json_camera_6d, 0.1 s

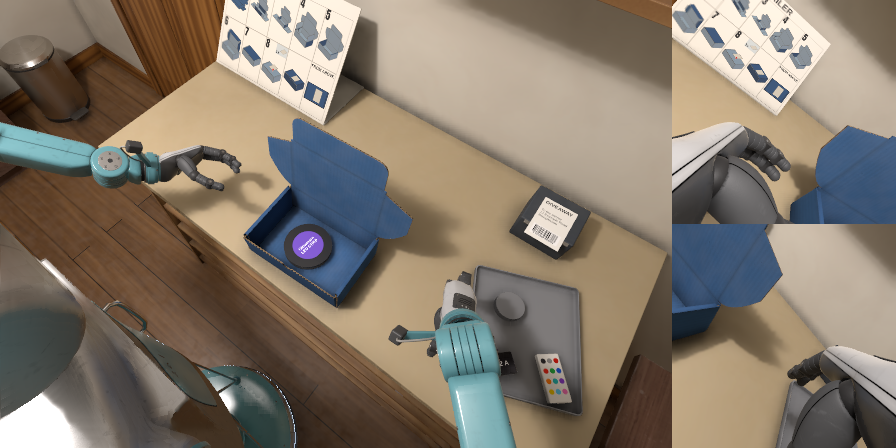R 192 166 718, 0 49 87, 41 -80 44, 96, tips 15 -21 118, 21 114 121, 4 115 120. L -237 -106 864, 90 43 5, -27 65 -71, 62, tips 15 -8 124, 21 -85 125, 4 -85 126. Base. Camera 833, 1 -49 -87
{"right": {"position": [0.192, 0.166, 0.718], "rotation": [-0.913, -0.358, 0.194, 0.407, -0.798, 0.444], "gripper": 0.096, "thumb": [0.015, -0.021, 0.118], "index": [0.021, 0.114, 0.121], "middle": [0.004, 0.115, 0.120]}, "left": {"position": [-0.237, -0.106, 0.864], "rotation": [0.336, -0.627, -0.702, -0.266, 0.652, -0.710], "gripper": 0.062, "thumb": [0.015, -0.008, 0.124], "index": [0.021, -0.085, 0.125], "middle": [0.004, -0.085, 0.126]}, "base": [0.000, 0.000, 0.000]}

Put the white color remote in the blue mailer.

{"right": {"position": [0.247, 0.191, 0.711], "rotation": [-0.793, -0.533, 0.294, 0.609, -0.696, 0.380], "gripper": 0.096, "thumb": [0.016, -0.021, 0.118], "index": [0.022, 0.118, 0.118], "middle": [0.004, 0.115, 0.120]}, "left": {"position": [-0.236, -0.106, 0.864], "rotation": [0.337, -0.627, -0.702, -0.266, 0.652, -0.710], "gripper": 0.062, "thumb": [0.015, -0.008, 0.124], "index": [0.021, -0.085, 0.125], "middle": [0.004, -0.085, 0.126]}, "base": [0.000, 0.000, 0.000]}
